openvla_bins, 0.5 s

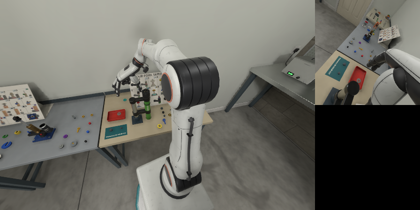R -185 -88 706, 1 67 74, -99 11 -9, 130, tips 10 -5 176, 33 146 178, 9 146 178, -14 57 94, -31 55 85. Base. Head -23 48. Camera 1521, 0 -67 -74

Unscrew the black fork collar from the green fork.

155 142 114 128 128 128 255 135 125 128 128 128 128 128 128 128 128 128 128 128 128 128 128 128 128 128 128
